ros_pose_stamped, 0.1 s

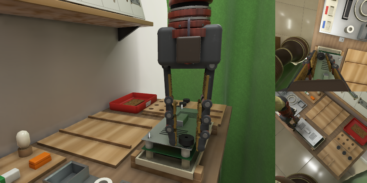R 569 -51 905, -1 0 -100, 91 -41 0, 33. Camera 705 248 1056, -16 -96 -22, -98 18 -3
pose: {position: {x: 0.5690, y: -0.0508, z: 0.9046}, orientation: {x: -0.840, y: -0.543, z: 0.004, w: 0.000}}
gripper: {position: 0.0326}

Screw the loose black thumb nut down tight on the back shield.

pose: {position: {x: 0.5693, y: -0.0510, z: 0.9050}, orientation: {x: -0.661, y: -0.751, z: 0.005, w: 0.004}}
